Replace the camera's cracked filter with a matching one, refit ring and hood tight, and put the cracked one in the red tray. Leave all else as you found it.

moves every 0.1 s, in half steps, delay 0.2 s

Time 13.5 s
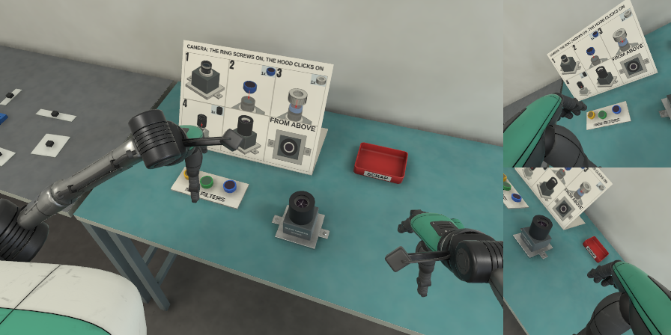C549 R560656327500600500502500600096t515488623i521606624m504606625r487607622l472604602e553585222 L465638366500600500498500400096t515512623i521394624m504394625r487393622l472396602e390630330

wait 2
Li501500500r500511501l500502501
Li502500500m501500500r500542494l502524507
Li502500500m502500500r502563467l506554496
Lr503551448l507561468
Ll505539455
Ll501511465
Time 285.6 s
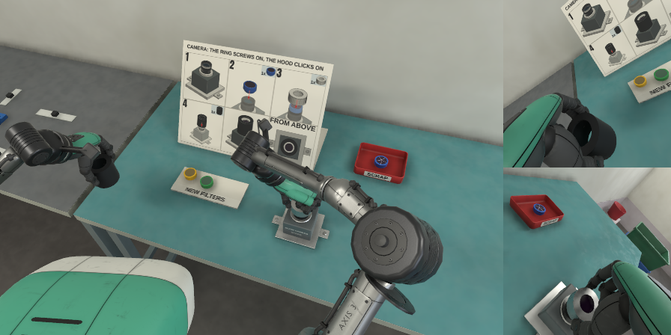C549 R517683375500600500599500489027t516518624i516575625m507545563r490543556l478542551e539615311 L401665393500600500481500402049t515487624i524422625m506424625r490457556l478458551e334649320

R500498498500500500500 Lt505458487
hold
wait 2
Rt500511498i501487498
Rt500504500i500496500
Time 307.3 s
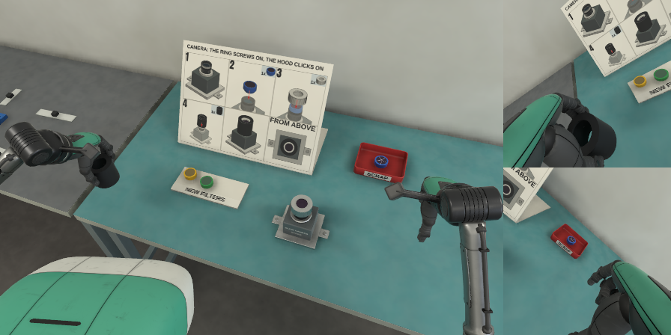C549 R575667354500600500529500596053t515500624i515593626m507543574r490540566l479539560e570678271 L403665393500600500480500402049t515487624i524422625m506424625r490457556l478458551e335648321

L575498488500514500500
L585498485500516500500
L591496485500516500500e546486533
L593496486500516500500
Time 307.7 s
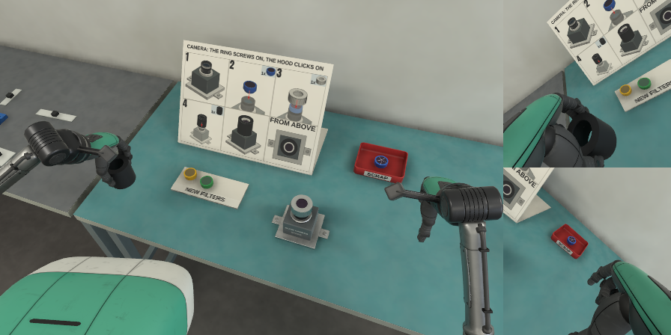C549 R575667354500600500530500595053t515500624i515593626m507543574r490540566l479539560e570678271 L416665391500600500472500404049t515487624i524422625m506424625r490457556l478458551e342647327

L591498485502516498500
R500500498 L591502485500516498500
L589502485500516500500e555490529
L591502487500516500500
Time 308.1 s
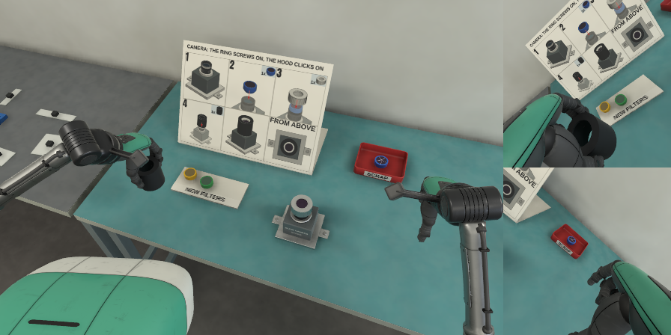C549 R575667354500600500530500595053t515500624i515593626m507543574r490540566l479539560e570678271 L434664388500600500461500408049t515487624i524422625m506424625r490457556l478458551e353645334

L591500485502516500500
L591500485500516498500
L589496485500516498500e564488520
L589496485500516500500
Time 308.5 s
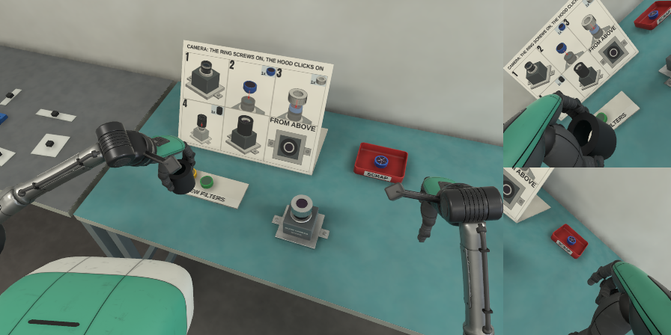C549 R575667354500600500530500595053t515500624i515593626m507543574r490540566l479539560e570678271 L453665385500600500451500413049t515487624i524422625m506424625r490457556l478458551e365644339

L587496483502516500500
L587496485502516500500
L585498487502516498500
L583500489500516498500
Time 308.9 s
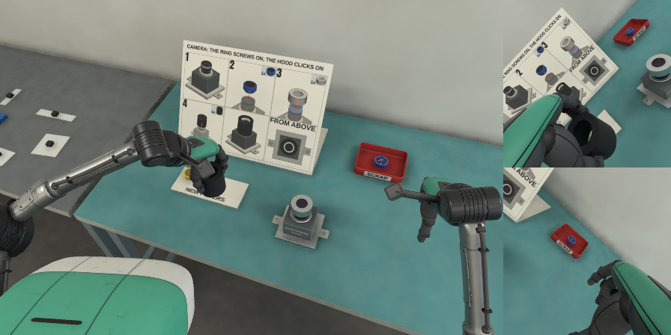C549 R575667354500600500530500595053t515500624i515593626m507543574r490540566l479539560e570678271 L470664382500600500441500419049t515487624i524422625m506424625r490457556l478458551e379642342

L583500489500516498500e568494499
L585500487500516500500
L587496485502516500500e575486490
L589498483502516500500e575478482
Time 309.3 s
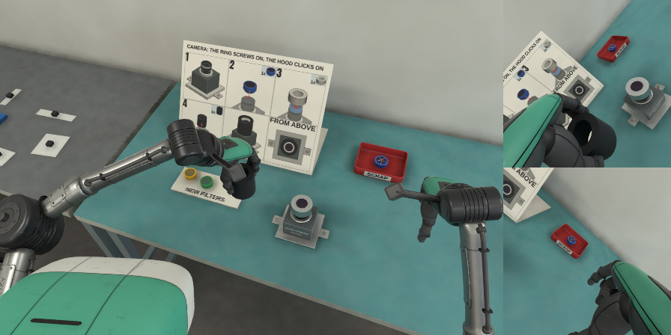C549 R575667354500600500530500595053t515500624i515593626m507543574r490540566l479539560e570678271 L487664380500600499433499426049t515487624i524422625m506424625r490457556l478458551e394641342

L589498487502516498500e576468476
L589496485502516498500e579464468
R500502498 L579512486e573484470
L567514489502506498500
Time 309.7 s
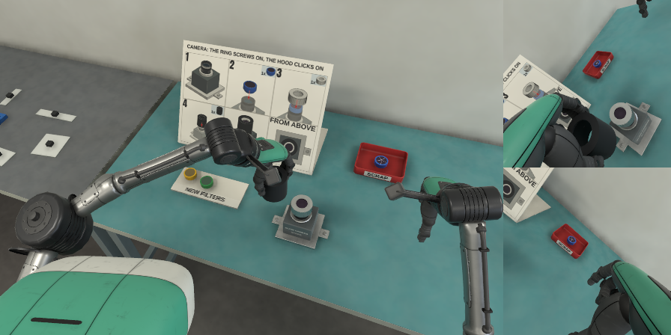C549 R575667354500600500530500595053t515500624i515593626m507543574r490540566l479539560e570678271 L505664377500600500425500434049t515487624i524422625m506424625r490457556l478458551e410636337

L538530494
L514532501
L500520502
L498508500
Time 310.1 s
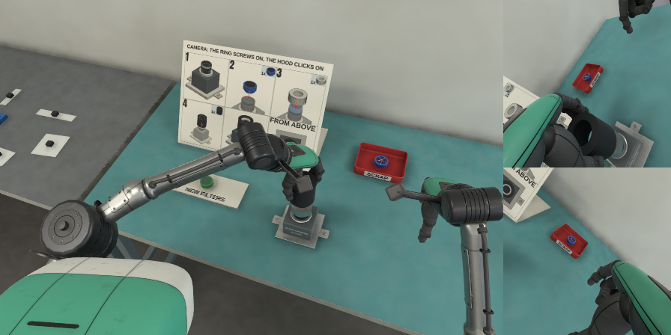C549 R575668354500600500530500595053t515500624i515593626m507543574r490540566l479539560e570678271 L517668375500600500422500438049t515487624i524422625m506424625r490457556l478458551e418637334

hold
hold
hold
L498500500
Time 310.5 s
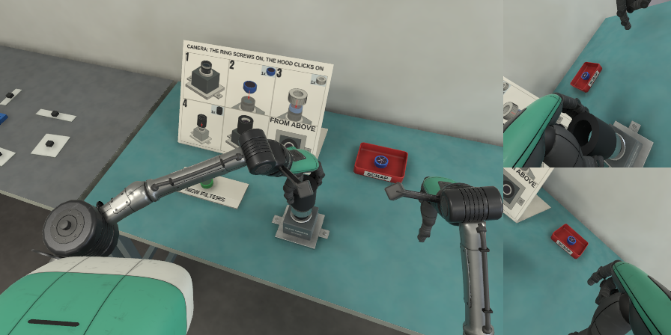C549 R575667354500600500530500595053t515500624i515593626m507543574r490540566l479539560e570678271 L517670375500600500422500437049t515487624i524422625m506424625r490457556l478458551e418637335

L498504500
L498508500
L500510500
L500510500
